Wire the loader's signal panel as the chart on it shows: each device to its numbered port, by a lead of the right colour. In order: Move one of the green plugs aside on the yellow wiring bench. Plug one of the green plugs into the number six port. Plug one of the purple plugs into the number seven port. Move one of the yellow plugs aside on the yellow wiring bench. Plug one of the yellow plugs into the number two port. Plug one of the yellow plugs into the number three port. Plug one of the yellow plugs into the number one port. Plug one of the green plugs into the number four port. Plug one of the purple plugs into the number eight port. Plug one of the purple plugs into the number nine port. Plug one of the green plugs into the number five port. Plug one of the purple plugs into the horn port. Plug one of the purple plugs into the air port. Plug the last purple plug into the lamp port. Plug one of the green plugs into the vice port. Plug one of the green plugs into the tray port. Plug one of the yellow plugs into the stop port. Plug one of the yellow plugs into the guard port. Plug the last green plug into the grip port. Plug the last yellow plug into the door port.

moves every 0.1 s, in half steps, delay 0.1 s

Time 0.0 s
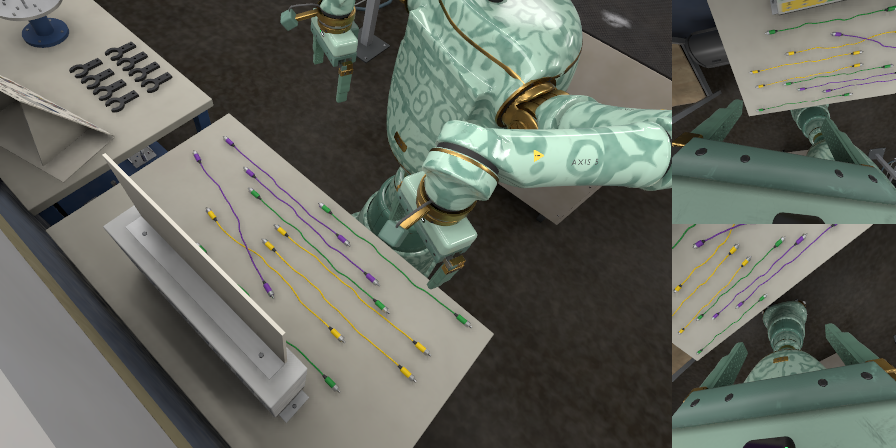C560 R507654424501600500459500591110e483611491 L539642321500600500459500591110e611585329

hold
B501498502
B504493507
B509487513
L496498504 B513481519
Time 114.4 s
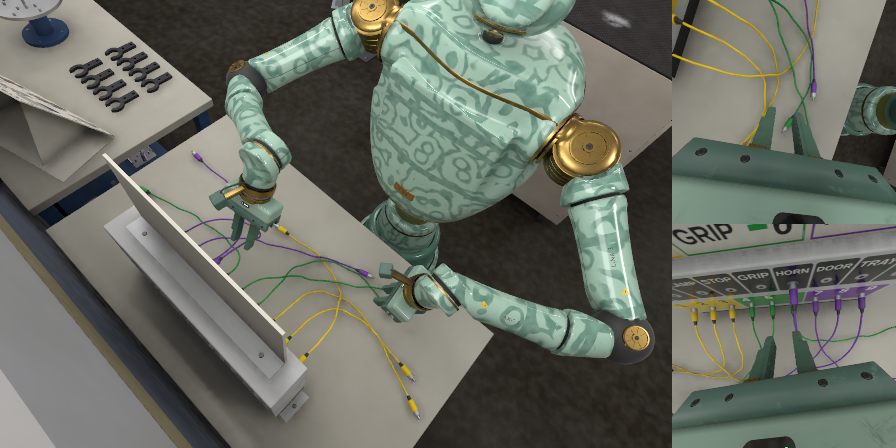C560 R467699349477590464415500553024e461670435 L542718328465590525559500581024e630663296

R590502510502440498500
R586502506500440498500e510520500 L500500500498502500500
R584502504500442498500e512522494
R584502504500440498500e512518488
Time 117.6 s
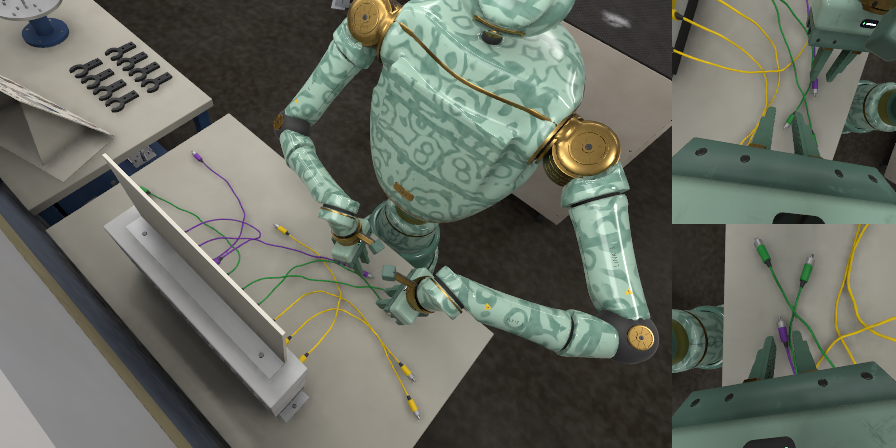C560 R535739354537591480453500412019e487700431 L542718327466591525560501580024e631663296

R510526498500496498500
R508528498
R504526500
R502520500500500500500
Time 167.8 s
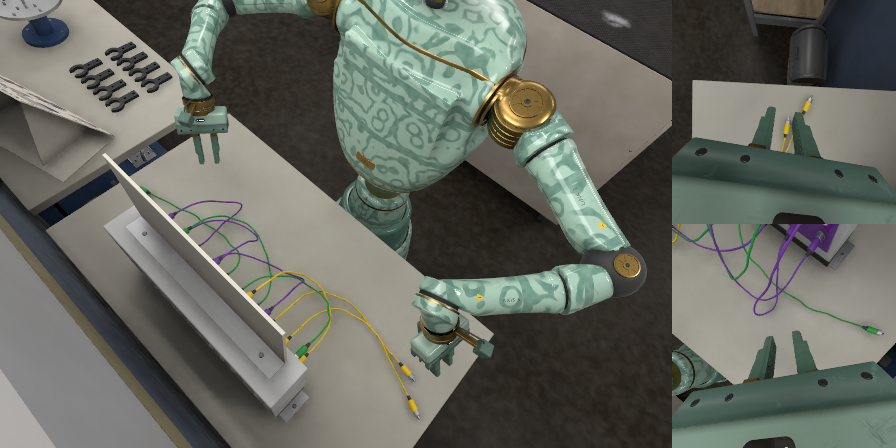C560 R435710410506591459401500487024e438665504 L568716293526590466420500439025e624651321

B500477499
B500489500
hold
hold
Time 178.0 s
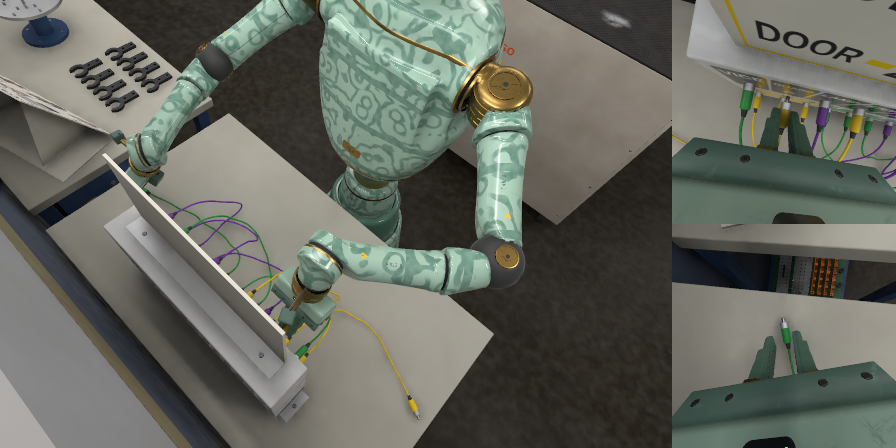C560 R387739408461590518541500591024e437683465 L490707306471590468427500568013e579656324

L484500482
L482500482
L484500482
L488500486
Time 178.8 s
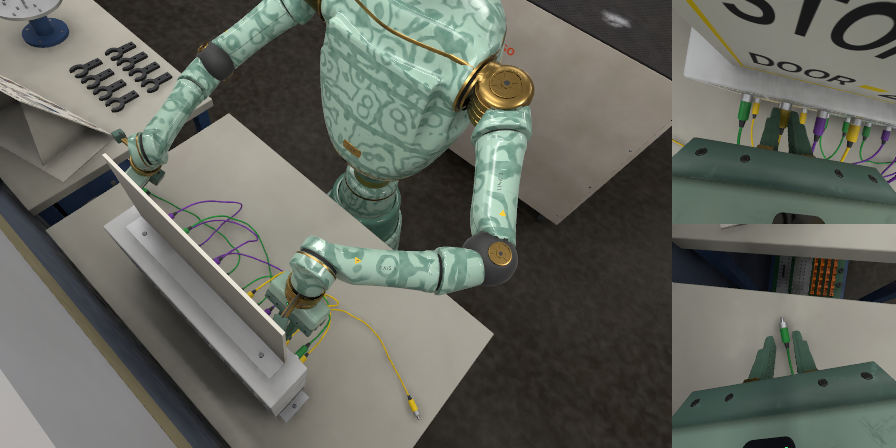C560 R387738408461590517541500591024e437683465 L488707304472591469426500568013e576656324

L502500502
hold
hold
R500504502 L502500502500500500512
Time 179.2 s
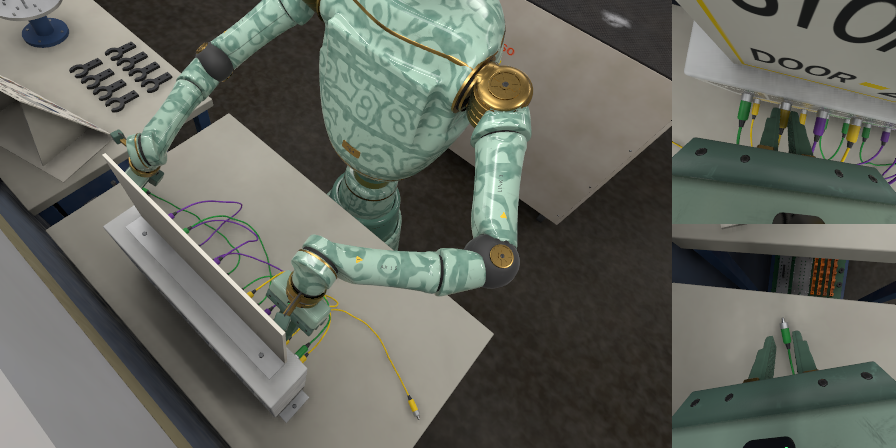C560 R387738408461590518541500591024e437683465 L488707304471590468426500567013e577657324

R498510504498502500500 L502498502
R496518504 L504490504
R492526506500502498500 L506478508
R494530506 L516466518
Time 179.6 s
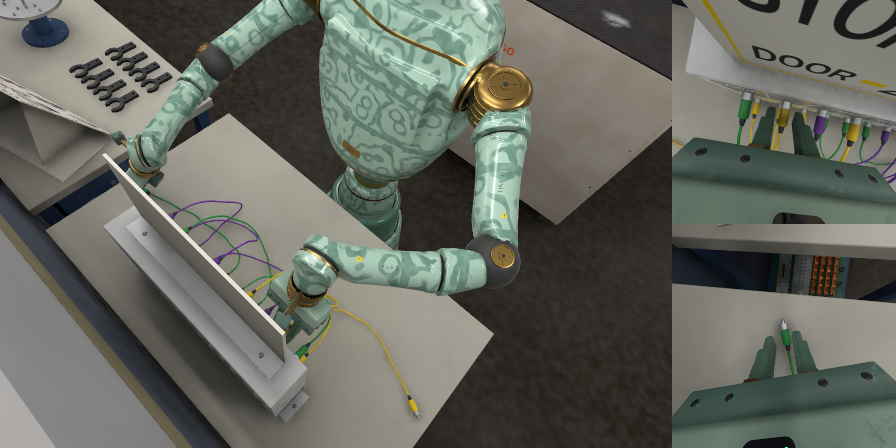C560 R386741409461591517541500591024e438683465 L488706304471590468426500567025e577656324

R496530504 L528462526
R500522502 L546472526500494500500
R502512500498500502476 L566486520502486500500
R502504500 L586498500502472498500
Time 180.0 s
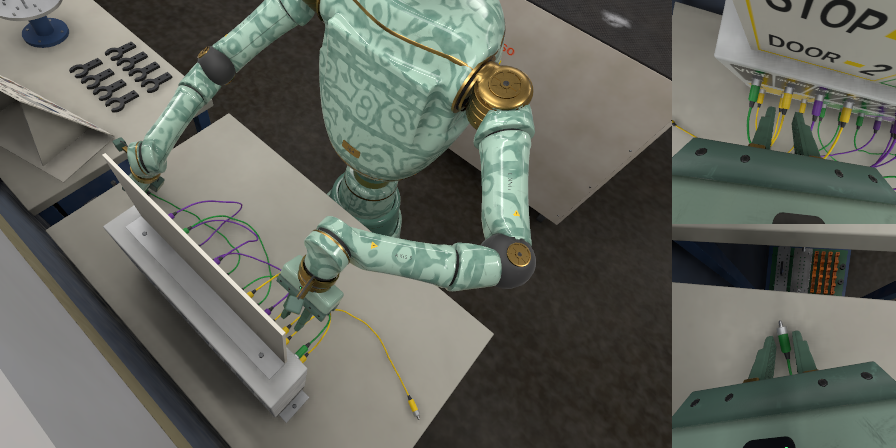C560 R385747409462591518542500591024e439684463 L495699309471590467425500566025e583653323

R502502502500500500500 L600502478500460498500
R502492502 L600502460500454498500
R502478504 L600504448502452498500
R504458508 L598510444502452500500
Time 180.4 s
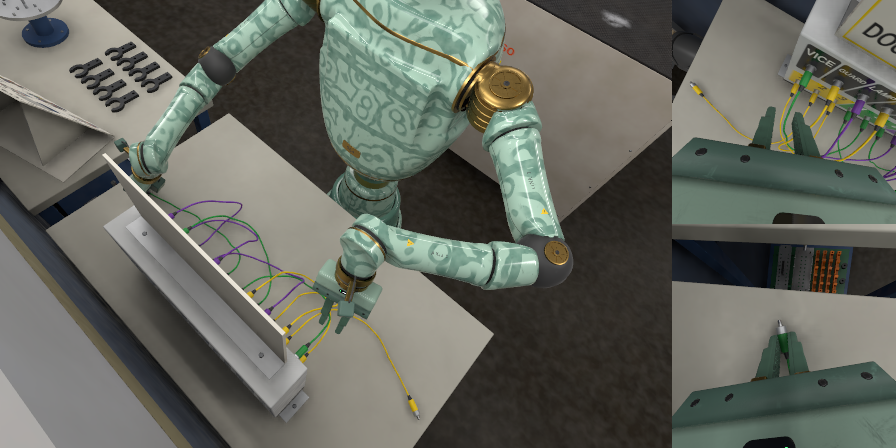C560 R386747409462591517542500591012e439684463 L514699305481590461410500544025e597650323

R512448514 L596520444500452500500
R526458530500494500500e488498552 L596536444500452498500
R540476546500488500500e490502574 L596552444500452498500
R550490556502482498500 L596562446500452498500
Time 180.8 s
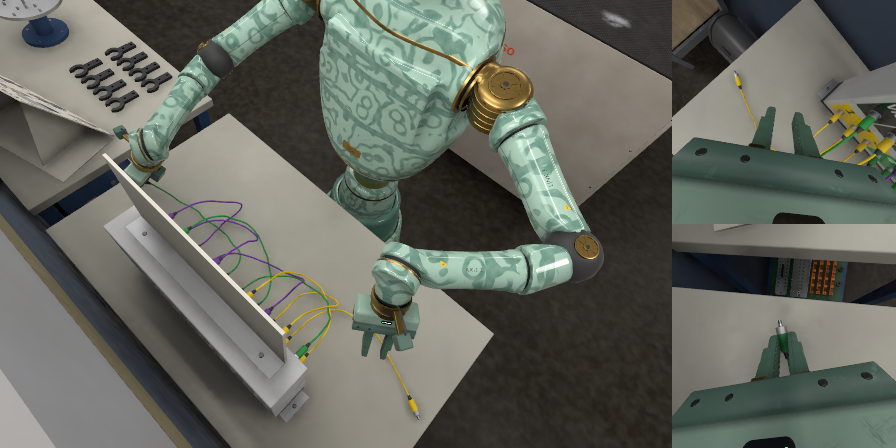C560 R389738412461591516540501592013e437684471 L535704293496591458400500509025e609649325

R556498560502478498500 L592566448500454500500
R560500558500478498500 L582568452500460500500
R568500556500476498500 L570570460498466500500
R576500546502476498500 L542568476498480500500
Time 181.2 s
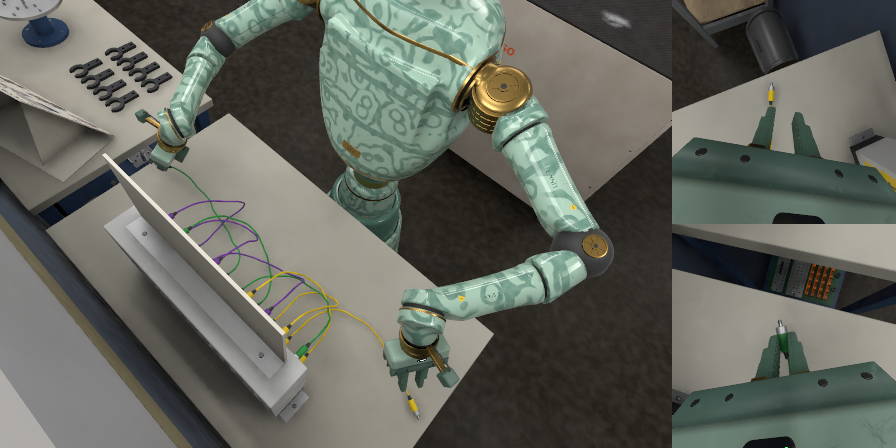C560 R400737425459591510525501597013e437685490 L555719281510591460403500475025e616652328

R586500534502476498500 L518566490500492500500
R598500522500476500500 L506560498500498500500e486516498
R604500512500476500500 L500548500
R602500496500476498500 L498532502
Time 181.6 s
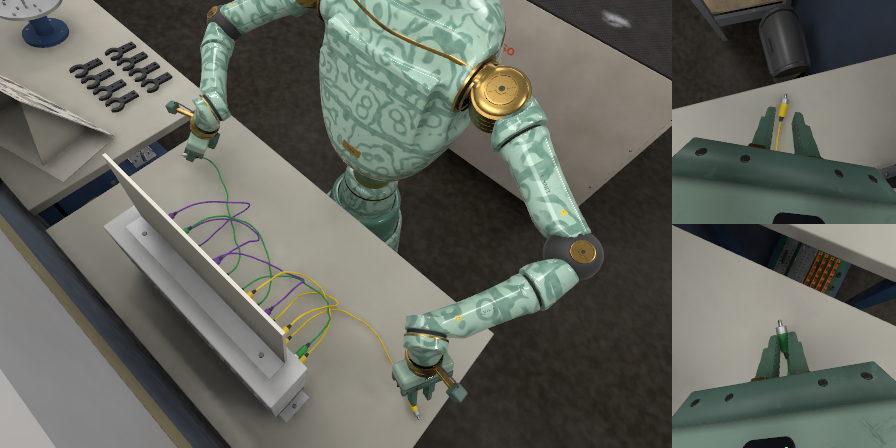C560 R419736432458591502507501600013e439684503 L561733277515591461406500465025e614656328

R590500478500476498500e514524482 L500516502
R576500462500476500500e512528464
R566498450500476500500
R560498446500476500500 L498500500
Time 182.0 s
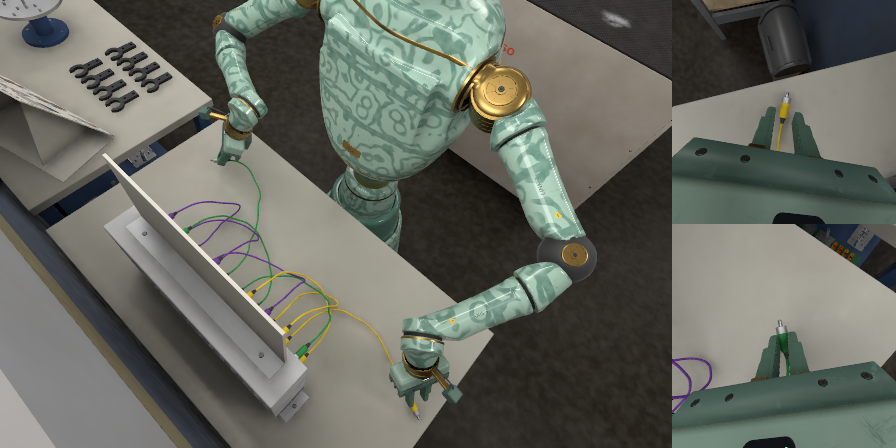C560 R439737428458591494488501599013e442689501 L561738277515591461406500465025e613658328

R560500446500474500500
R560500444500474500500
R560498444500476498500
R560498446500476498500
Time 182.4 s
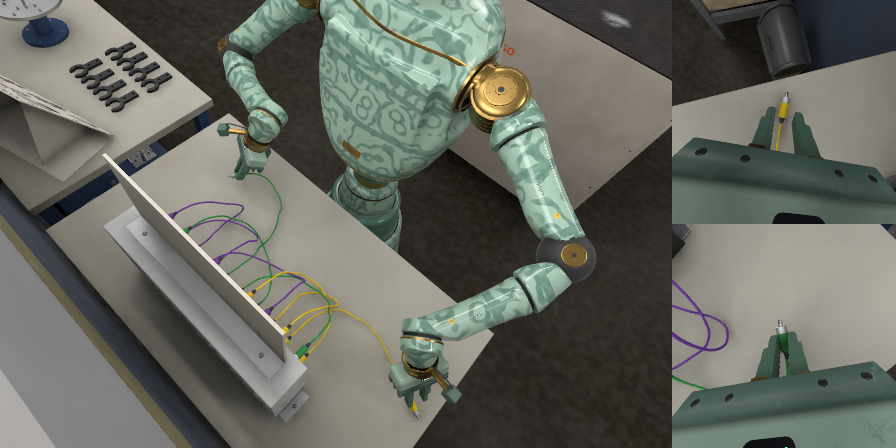C560 R452737416460591487470500595013e446696490 L561738277514591461406500465025e612658328

R560498446498476500500e518516446
R560498444498476500500e518512446
R560498446500474500500e522510446
R560490446500474500500e522508444
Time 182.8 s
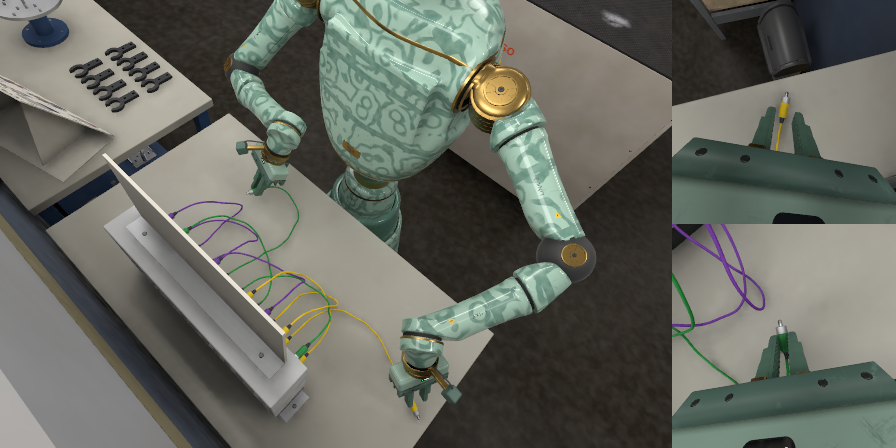C560 R465737404463591480453500588013e451700477 L561738277514591461406500465025e612658328

R558478446498476500500
R558462446498476500500
R558446444500476498500
R556428442500478498500e532492420
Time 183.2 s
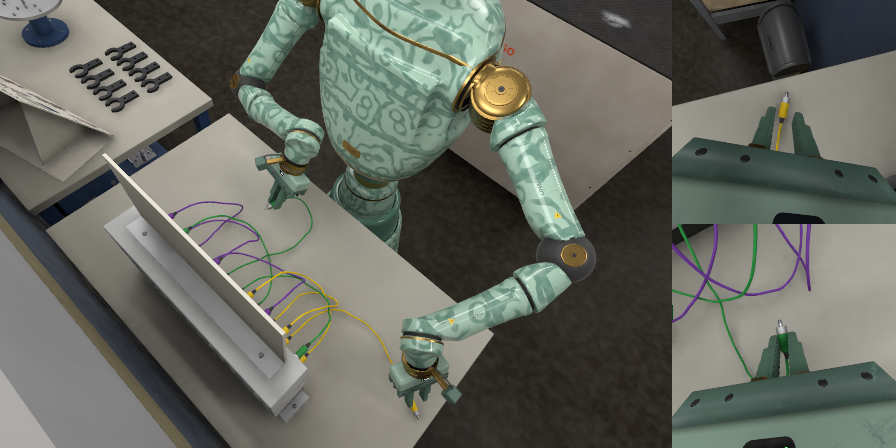C560 R478732392467591473437500578013e457702465 L561738277514591461406500465025e612658328

R550414436500482500500e516468404
R540410426498488500500e484422384
R528414418500494500500e464386382
R510428416e470384402
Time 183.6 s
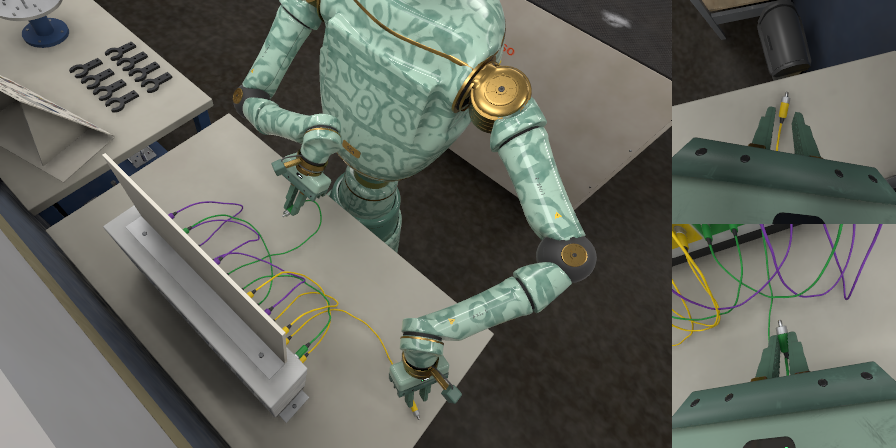C560 R489715378471591469427500569013e460694444 L561738277514591461406500465025e612658328

R492442416e486404430
R474462424e502446460
R462476430
R452490436
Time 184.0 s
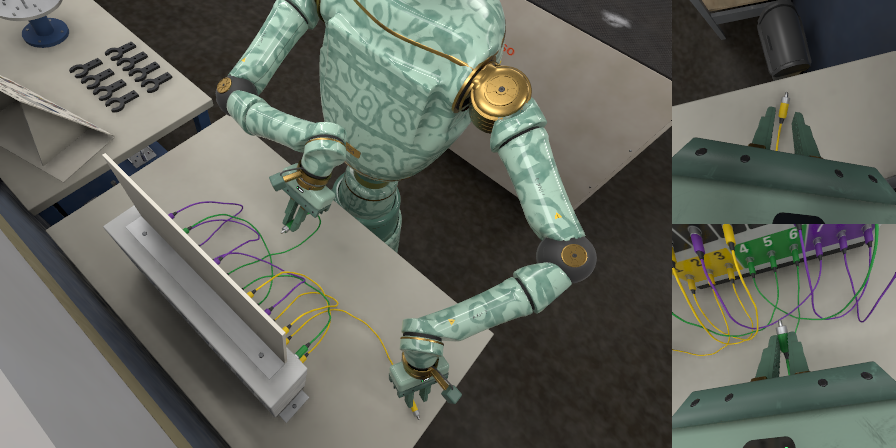C560 R488702360472591470427500568013e457673427 L561738277514591461406500465025e612658328

R446498440
R444502442
R444504444498500502500
R448512448
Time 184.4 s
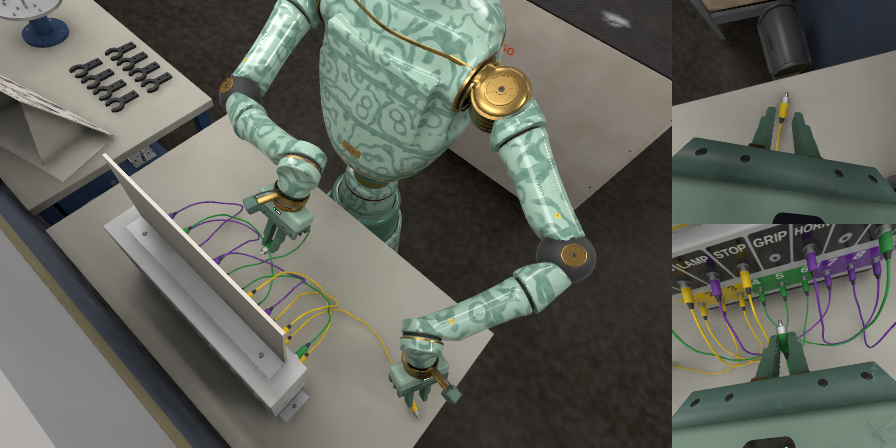C560 R477701346472591470427500568013e459671423 L561738277514591461406500465025e612658328

R452520454
R460526462
R470526474
R482518486
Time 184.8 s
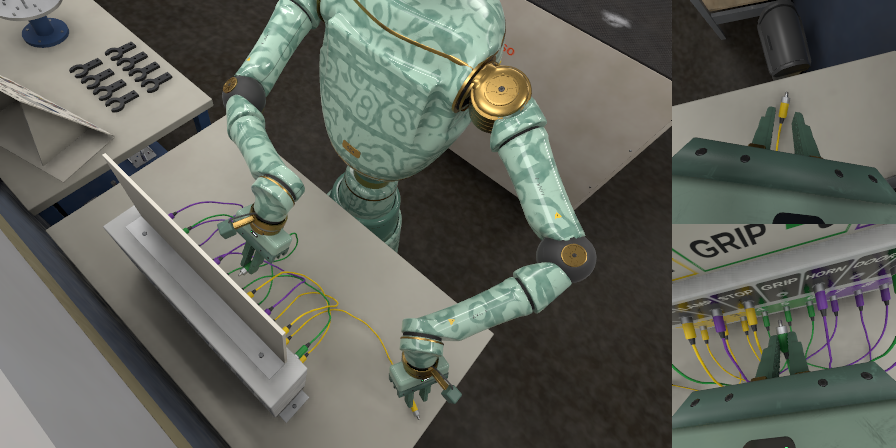C560 R468705336472591470427500568013e462668420 L561738277514591461406500465025e612658328

R492508494
R496504498
hold
hold
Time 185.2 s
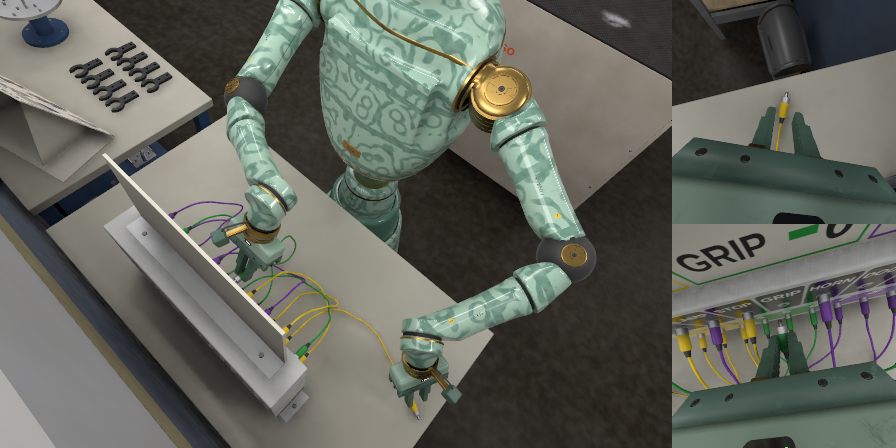C560 R466707333472591469427500568013e463667420 L561738277514591461406500465025e612658328

R498500502
hold
hold
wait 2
R496500500
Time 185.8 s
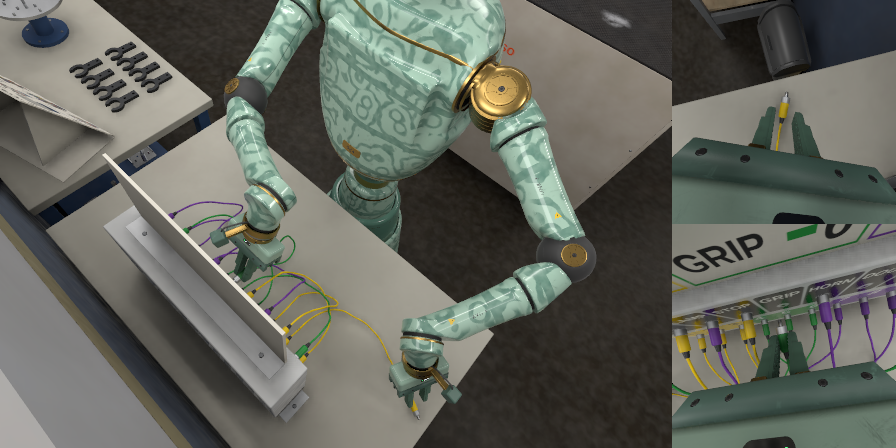C560 R465707333472591469427500568013e463668420 L561738277514591461406500465025e612658328

R488500500
R482500498
R482502494500498500500
R486500492
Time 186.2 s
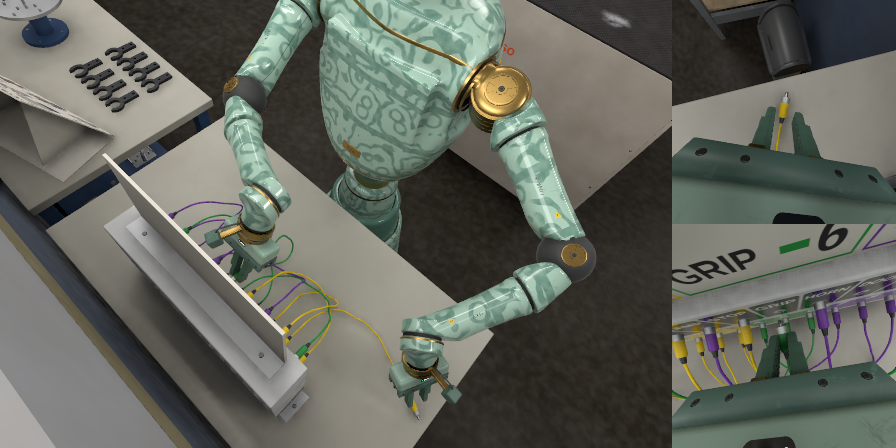C560 R462708333472591469427500568013e462667420 L561738277514591461406500465025e612658328

R488498490
R486498486
R484498484
R484500482
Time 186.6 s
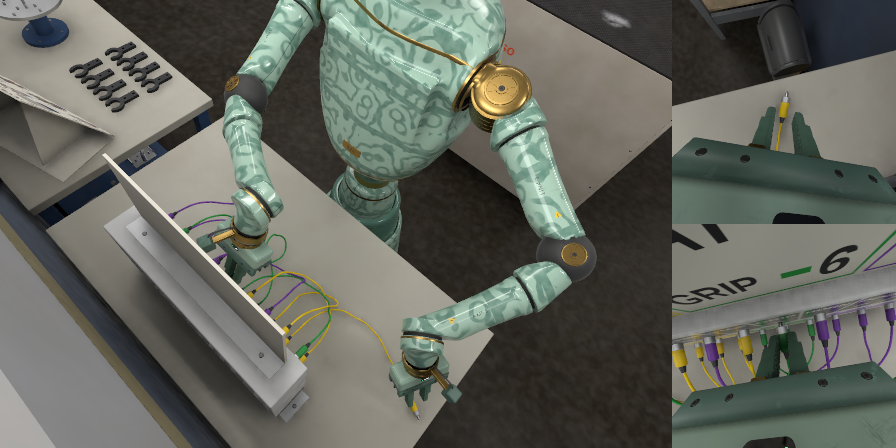C560 R460708331472591469426500567013e463665419 L561738278514591461406500465025e612658328

R484500482
R488500488
R490500490
R496500496
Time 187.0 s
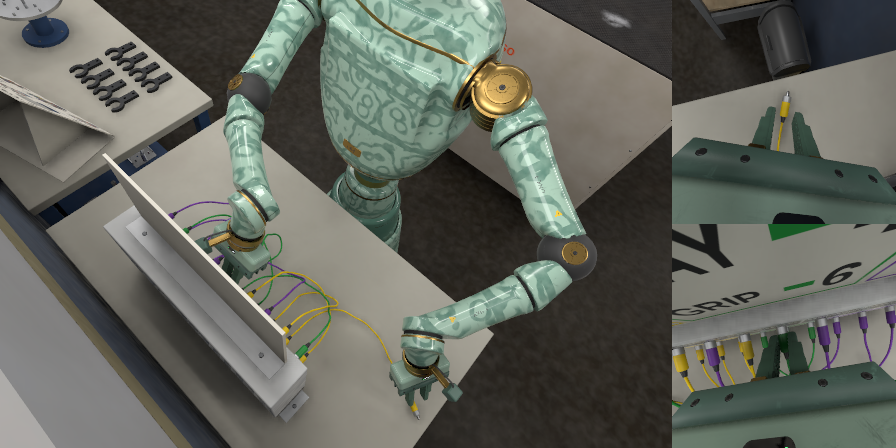C560 R459708330473591470426500568013e465664417 L561738278514591460406500465025e612658328

R502500504
hold
hold
R502498504
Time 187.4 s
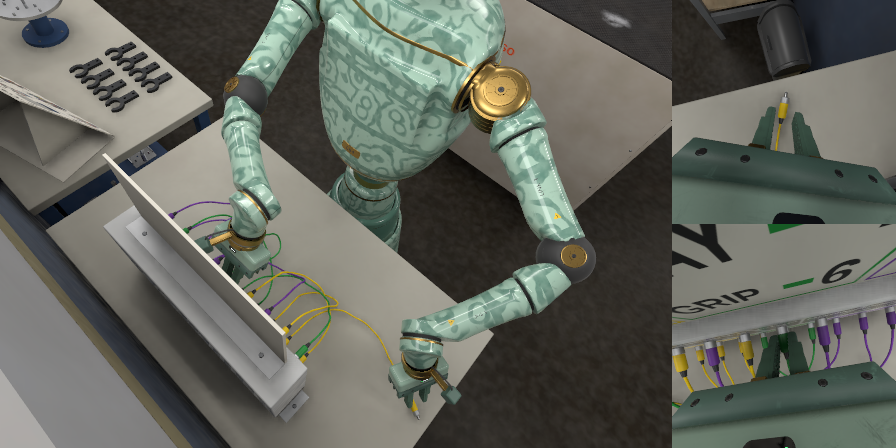C560 R459708330472591469426500567013e463665418 L561738277514591461406500465025e612658328

hold
hold
R502498504500500500512 L502502500
L502508498
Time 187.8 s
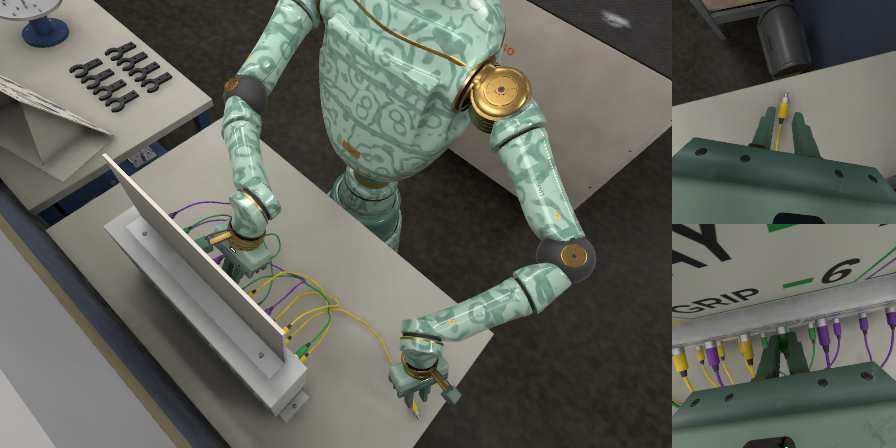C560 R459708330472591468426500567013e463665418 L561738277514591461406500465025e612658328

R506488506 L502518496498498500500
R508478508 L504526492498496498500
R514468516 L504530492
R522464528 L502530496
